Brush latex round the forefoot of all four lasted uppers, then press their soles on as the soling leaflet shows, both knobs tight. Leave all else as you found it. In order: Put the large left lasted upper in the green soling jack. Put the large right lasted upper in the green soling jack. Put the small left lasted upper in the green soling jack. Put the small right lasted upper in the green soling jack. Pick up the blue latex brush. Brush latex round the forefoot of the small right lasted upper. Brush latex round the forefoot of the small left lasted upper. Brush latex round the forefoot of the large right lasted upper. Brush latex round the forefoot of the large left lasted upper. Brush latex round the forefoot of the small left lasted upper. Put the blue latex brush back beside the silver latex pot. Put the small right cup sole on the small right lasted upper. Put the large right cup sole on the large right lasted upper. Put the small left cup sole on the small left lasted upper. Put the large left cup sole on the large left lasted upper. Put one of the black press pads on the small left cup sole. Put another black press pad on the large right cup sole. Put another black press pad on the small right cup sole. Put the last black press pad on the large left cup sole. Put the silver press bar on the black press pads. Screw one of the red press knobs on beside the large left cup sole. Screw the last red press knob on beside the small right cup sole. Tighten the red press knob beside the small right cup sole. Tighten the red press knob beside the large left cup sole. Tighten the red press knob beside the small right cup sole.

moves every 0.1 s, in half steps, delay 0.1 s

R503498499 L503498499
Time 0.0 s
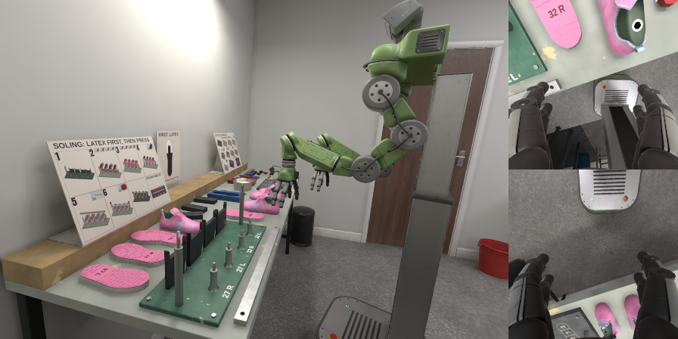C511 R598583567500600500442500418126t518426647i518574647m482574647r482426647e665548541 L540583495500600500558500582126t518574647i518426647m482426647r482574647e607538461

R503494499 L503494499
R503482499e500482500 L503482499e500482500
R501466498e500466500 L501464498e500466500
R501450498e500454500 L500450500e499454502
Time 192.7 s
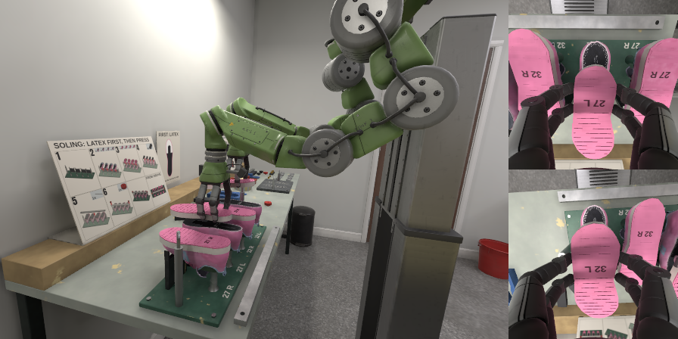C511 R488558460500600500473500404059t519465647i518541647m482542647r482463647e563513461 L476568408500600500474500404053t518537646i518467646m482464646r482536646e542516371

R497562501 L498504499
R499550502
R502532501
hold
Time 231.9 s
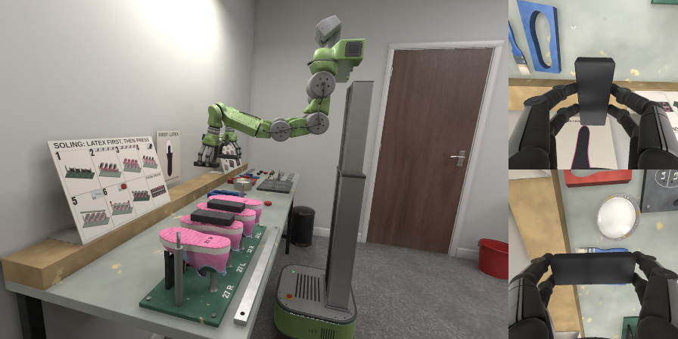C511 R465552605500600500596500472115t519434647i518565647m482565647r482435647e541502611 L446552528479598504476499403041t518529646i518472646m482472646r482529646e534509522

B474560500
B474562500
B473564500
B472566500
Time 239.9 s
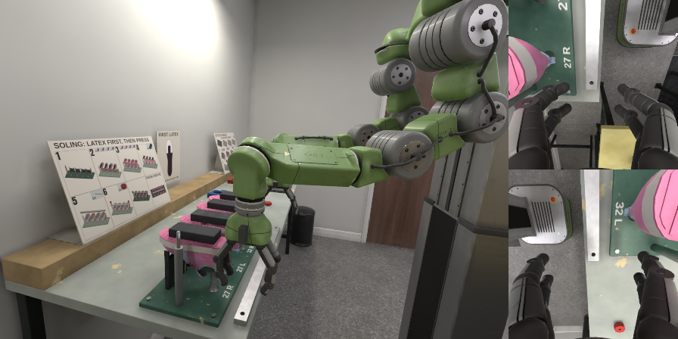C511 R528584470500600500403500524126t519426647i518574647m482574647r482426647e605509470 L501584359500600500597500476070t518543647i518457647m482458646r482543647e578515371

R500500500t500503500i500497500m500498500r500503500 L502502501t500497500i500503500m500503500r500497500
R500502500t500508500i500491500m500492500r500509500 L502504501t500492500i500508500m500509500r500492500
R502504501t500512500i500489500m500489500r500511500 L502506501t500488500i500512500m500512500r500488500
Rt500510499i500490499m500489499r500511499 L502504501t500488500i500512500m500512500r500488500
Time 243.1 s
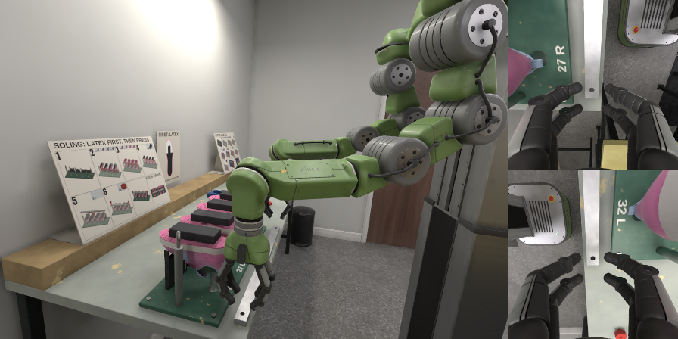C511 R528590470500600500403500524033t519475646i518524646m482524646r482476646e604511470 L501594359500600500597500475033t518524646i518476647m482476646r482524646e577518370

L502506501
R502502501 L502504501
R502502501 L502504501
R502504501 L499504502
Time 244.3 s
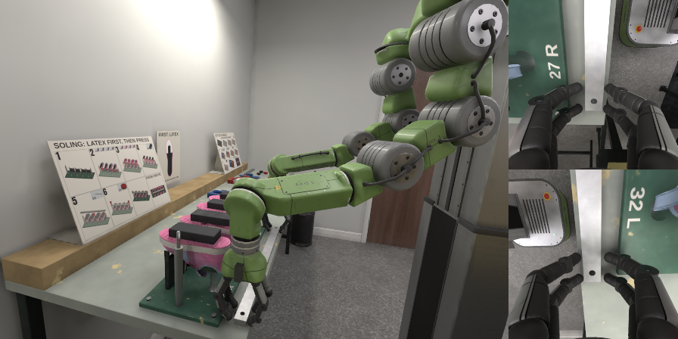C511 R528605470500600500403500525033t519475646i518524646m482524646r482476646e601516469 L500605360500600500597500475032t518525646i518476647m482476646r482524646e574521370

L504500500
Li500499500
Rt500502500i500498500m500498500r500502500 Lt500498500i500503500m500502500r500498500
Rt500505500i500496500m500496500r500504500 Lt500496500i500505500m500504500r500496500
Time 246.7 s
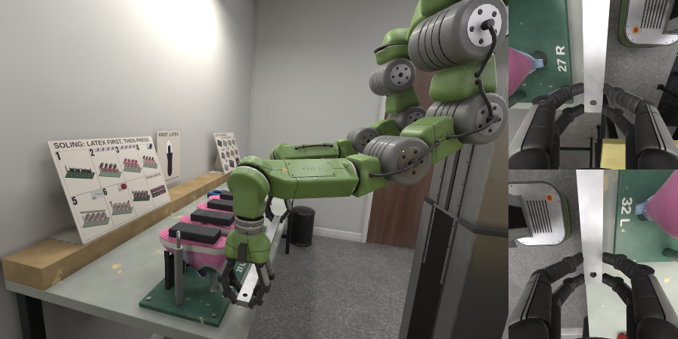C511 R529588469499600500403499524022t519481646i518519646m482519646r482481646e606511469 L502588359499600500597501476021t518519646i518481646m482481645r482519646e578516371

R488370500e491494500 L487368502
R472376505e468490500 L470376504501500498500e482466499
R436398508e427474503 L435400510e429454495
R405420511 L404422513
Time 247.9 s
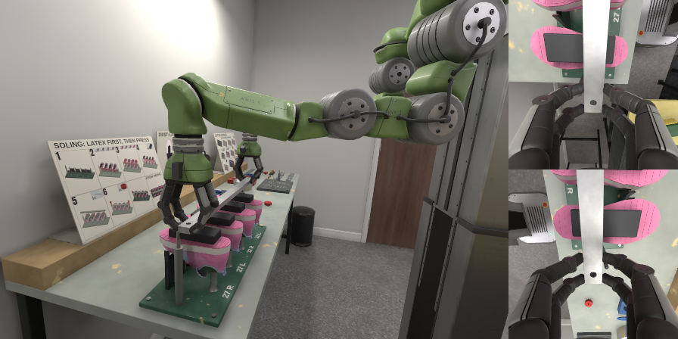C511 R498555473500600500403500524022t519481646i518519646m482519646r482481646e576499471 L470556363500600500597500476021t518519646i518481646m482481645r482519646e548496369

hold
L499498502
R499500502
R502500501
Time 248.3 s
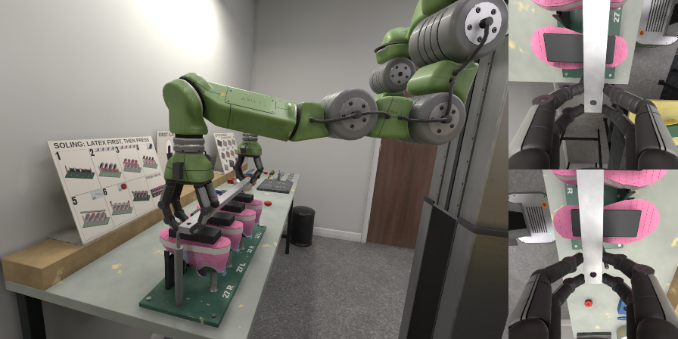C511 R498556473500600500403500525022t519481646i518519646m482519646r482481646e576499471 L470556363500600500597500476021t518519646i518481646m482481645r482519646e548496369

hold
hold
hold
hold
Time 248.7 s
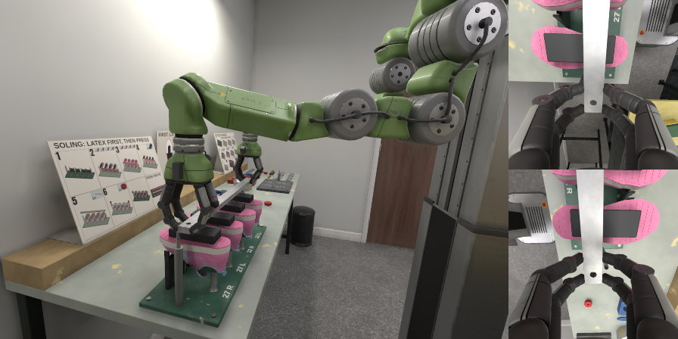C511 R498556473500600500403500524022t519481646i518519646m482519646r482481646e576499471 L470556363500600500597500476021t518519646i518481646m482481645r482519646e548496369

R488498505 L488500505
R476498510 L475504509
R472498509 L471504511502502501500
R479500509503500499500 L477502508
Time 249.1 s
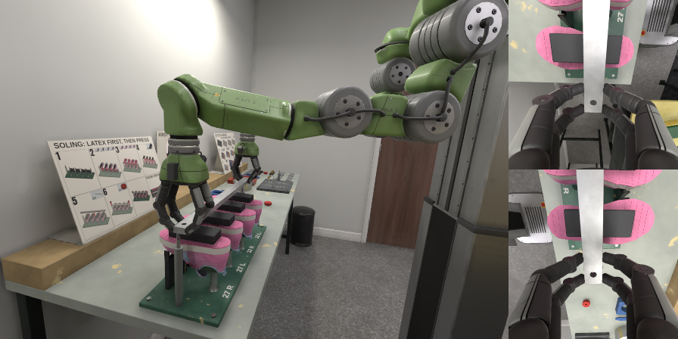C511 R494556474500600500403500525022t519481646i518519646m482519646r482481646e571497471 L466557364500600501597500475021t518519646i518481646m482481645r482519646e543495370

R491498504
L502494501500500500500
hold
R506494501
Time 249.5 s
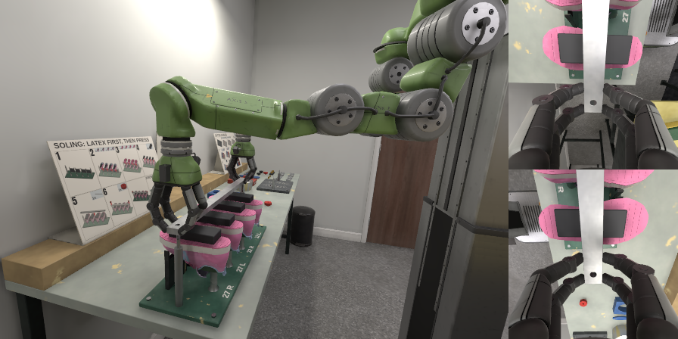C511 R492556474500600501403500524022t519481646i518519646m482519646r482481646e570497471 L464557365500600501597500475021t518519646i518481646m482481645r482519646e542494370

L503496502
hold
L501498503
R503496502
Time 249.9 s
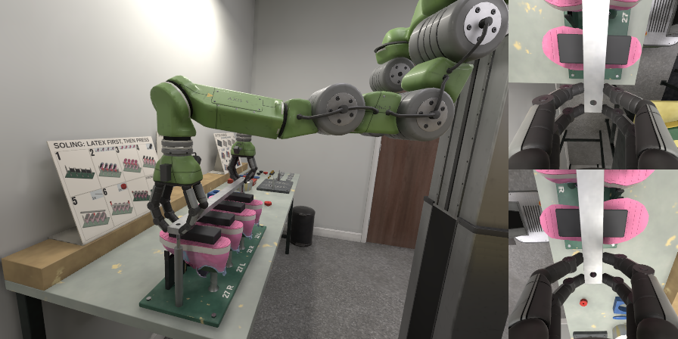C511 R492556475500600501403500525022t519481646i518519646m482519646r482481646e570497471 L464557365500600501597500475021t518519646i518481646m482481645r482519646e542494370

R505496503 L503496502
hold
hold
hold
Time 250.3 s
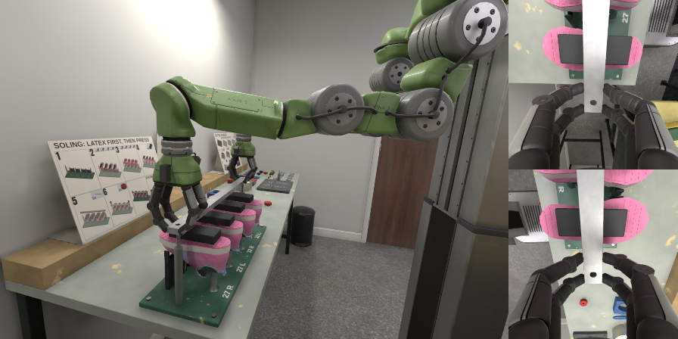C511 R492556475500600501403500525022t519481646i518519646m482519646r482481646e570497471 L464557365500600501597500475021t518519646i518481646m482481645r482519646e542494370

hold
R504500500 L504496500
R504504500499500502500 L504500500
R504506500 L504504500
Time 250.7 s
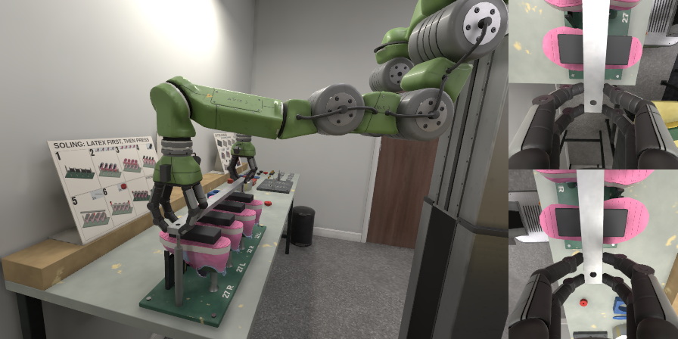C511 R492557475500600501403500525022t519481646i518519646m482519646r482481646e570497471 L464558365500600501597500475021t518519646i518481646m482481645r482519646e542495370

R503508502 L504506500
R502508501 L504508500
R502508501 L504508500
R503508502500500500500 L503508502
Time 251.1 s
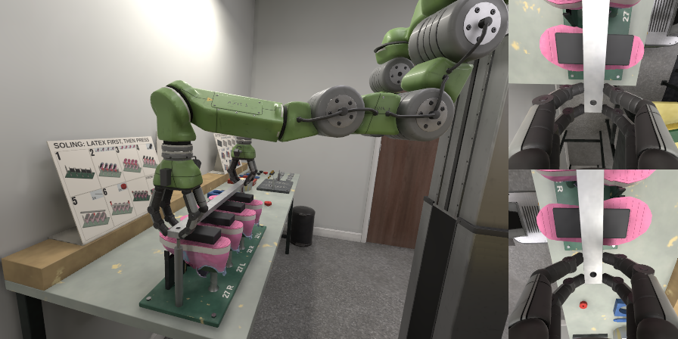C511 R492559475500600501403499525022t519481646i518519646m482519646r482481646e570498471 L464560365500600501597500475021t518519646i518481646m482481645r482519646e542496370

R504508500 L503508502
R504508500 L503508502
R504508500 L504508500
R503510502 L504508500
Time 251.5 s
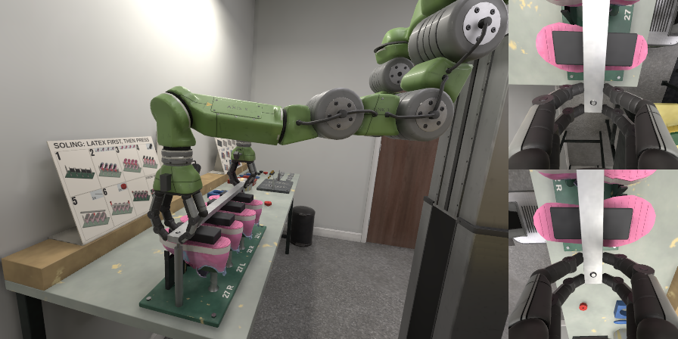C511 R492562474500600501403500525022t519481646i518519646m482519646r482481646e570499471 L464562365500600501597500475021t518519646i518481646m482481645r482519646e542497370

R503510502 L503508502
R503508502 L503506502
hold
hold
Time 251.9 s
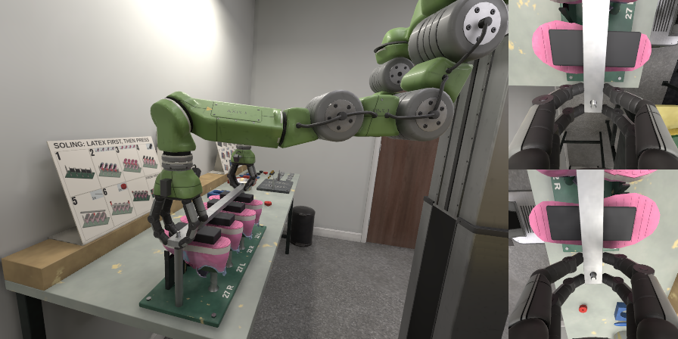C511 R492564475500600501403500525022t519481646i518519646m482519646r482481646e570500471 L464564365500600501597500475021t518519646i518481646m482481645r482519646e542497370

hold
hold
hold
R504496500
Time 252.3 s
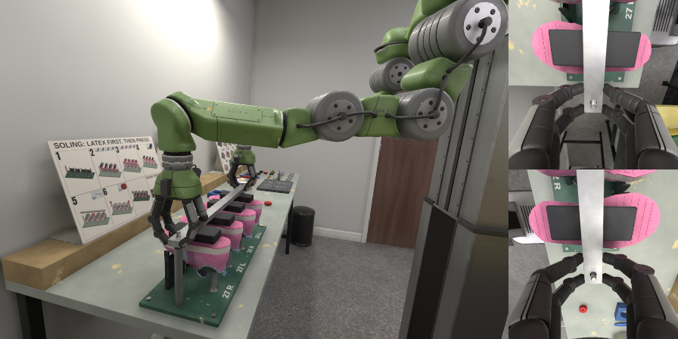C511 R492564475500600501403500525022t519481646i518519646m482519646r482481646e570500471 L464564365500600501597500475021t518519646i518481646m482481645r482519646e542497370

hold
hold
Rt500520491i500471486m500471486r500528487 Li500530486m500528488r500471487
R504498500t500510497i500485495m500485495r500514495 L504500500500498500500t500490496i500515495m500514495r500485495
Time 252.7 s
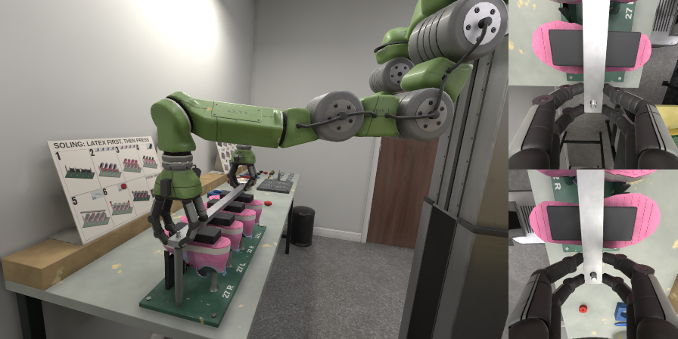C511 R492564474500600501403499525022t519481646i518519646m482519646r482481646e570500471 L464564365500600501597500475021t518519646i518481646m482481645r482519646e542497370

R504500500t500499500i500500501m500500501r500501500 L503502502t500501500i500501500m500501500r500499500
Ri500501500m500501500r500499500 Li500499500m500499500r500501500
Rt500499500i500501500m500501500r500499500 Lt500501500i500498500m500499500r500501500
Rt500498500i500501499m500501499r500498500 Lt500501500i500498500m500498500r500502500
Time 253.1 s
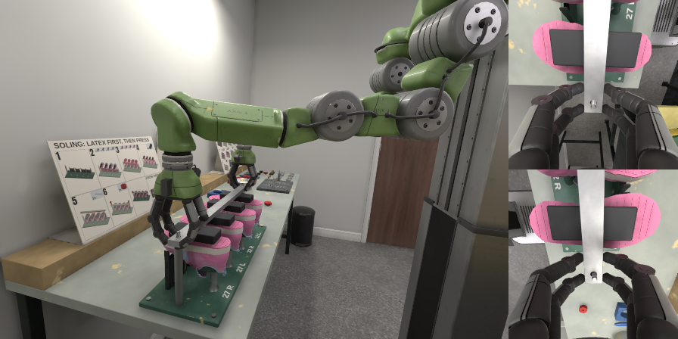C511 R493564474499600501403499525026t519479646i518522647m482521647r482479646e570500471 L464565365500600501597500476026t518521646i518479647m482479646r482521646e541497370

R502494501t500497499i500502499m500502499r500497499 L503496499t500503500i500497500m500498500r500503500
R502470501t500491500i500509500m500510500r500491500 L503468499t500510500i500491500m500490500r500509500
R505444507500496500500t500486500i500515500m500515500r500486500 L508442498500504500500t500514500i500486500m500485500r500514500
R521444537500476500500t500487501r500487501e509494517 L532440484500526500500t500515500i500484500m500484500r500516500
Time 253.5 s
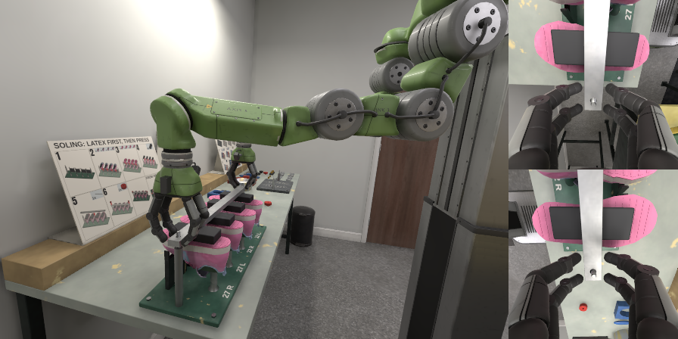C511 R492559475500600501403499524043t519470646i518529646m482529647r482471646e571498471 L464559364500600501597500475043t518530646i518471647m482471646r482529646e542495370

R536464571498452499500m500508500 L561460465500548500500
R549492593498436499500i500504500 L578480454500564500500
R552508604500428500500r500498500 L584492448500572500500
R553528607500426500500 L586504445498574499500
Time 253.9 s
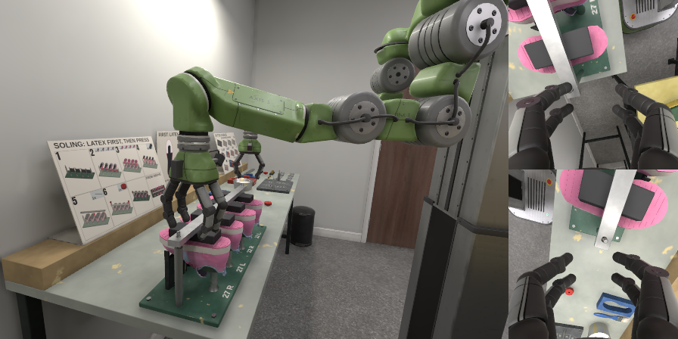C511 R501555491499600500401499483059t519463647i518537646m482537647r482463647e577502478 L478554356499600501579501439063t518540646i518460647m482460646r482540646e554500367

R549540605501426498500e514520524 L586510445498574499500e563542489
R549546605501426498500 L586514445499574497500
R549546605500426500500 L586516445499574497500
R550546603502426501500 L584514444498574499500
